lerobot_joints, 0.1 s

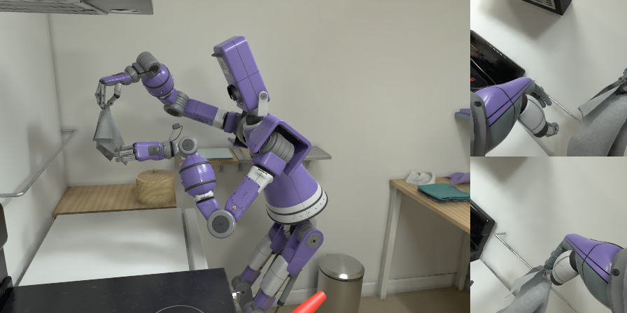R joints 128 24 -59 82 57 -85 39, 625 -61 487, 36 7 -93, 91 19 37, 0, tips 14 39 124, 20 51 126, 9 51 127, -12 46 119. L joints 61 13 -30 130 -10 -80 101, 565 45 342, 73 -62 -28, -68 -71 -21, 42, tips 15 -21 124, 21 -76 125, 4 -80 125, -12 -80 122. Torso joints 448. Base. Camera 534 1388 724, -25 -92 -29, -97 26 2
{"right_j1.pos": 128.2, "right_j2.pos": 24.4, "right_j3.pos": -58.7, "right_j4.pos": 82.0, "right_j5.pos": 56.8, "right_j6.pos": -85.3, "right_j7.pos": 39.3, "right_grip.pos": 0, "right_thumb_x.pos": 14.3, "right_thumb_y.pos": 39.1, "right_thumb_z.pos": 124.0, "right_index_x.pos": 20.3, "right_index_y.pos": 50.7, "right_index_z.pos": 125.7, "right_middle_x.pos": 8.5, "right_middle_y.pos": 50.9, "right_middle_z.pos": 126.6, "right_ring_x.pos": -12.2, "right_ring_y.pos": 46.0, "right_ring_z.pos": 119.4, "left_j1.pos": 60.6, "left_j2.pos": 13.5, "left_j3.pos": -30.0, "left_j4.pos": 130.3, "left_j5.pos": -10.4, "left_j6.pos": -80.4, "left_j7.pos": 101.0, "left_grip.pos": 44, "left_thumb_x.pos": 15.4, "left_thumb_y.pos": -21.4, "left_thumb_z.pos": 124.0, "left_index_x.pos": 20.8, "left_index_y.pos": -76.2, "left_index_z.pos": 125.3, "left_middle_x.pos": 4.1, "left_middle_y.pos": -80.4, "left_middle_z.pos": 125.1, "left_ring_x.pos": -12.5, "left_ring_y.pos": -80.1, "left_ring_z.pos": 121.6, "t1.pos": 447.6, "forward.pos": 0.0, "left.pos": 0.0, "turn_left.pos": 0.0}

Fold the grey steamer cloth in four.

{"right_j1.pos": 129.0, "right_j2.pos": 24.9, "right_j3.pos": -60.0, "right_j4.pos": 82.1, "right_j5.pos": 57.7, "right_j6.pos": -84.5, "right_j7.pos": 39.8, "right_grip.pos": 0, "right_thumb_x.pos": 19.0, "right_thumb_y.pos": 71.4, "right_thumb_z.pos": 108.2, "right_index_x.pos": 19.0, "right_index_y.pos": 30.9, "right_index_z.pos": 116.1, "right_middle_x.pos": 4.9, "right_middle_y.pos": 39.3, "right_middle_z.pos": 119.7, "right_ring_x.pos": -12.1, "right_ring_y.pos": 45.9, "right_ring_z.pos": 119.3, "left_j1.pos": 65.6, "left_j2.pos": 9.1, "left_j3.pos": -37.1, "left_j4.pos": 127.8, "left_j5.pos": -21.3, "left_j6.pos": -87.6, "left_j7.pos": 108.4, "left_grip.pos": 45, "left_thumb_x.pos": 15.4, "left_thumb_y.pos": -20.4, "left_thumb_z.pos": 124.0, "left_index_x.pos": 20.8, "left_index_y.pos": -75.2, "left_index_z.pos": 125.3, "left_middle_x.pos": 4.1, "left_middle_y.pos": -79.4, "left_middle_z.pos": 125.1, "left_ring_x.pos": -12.5, "left_ring_y.pos": -75.1, "left_ring_z.pos": 121.6, "t1.pos": 447.5, "forward.pos": -0.1, "left.pos": 0.0, "turn_left.pos": 0.0}
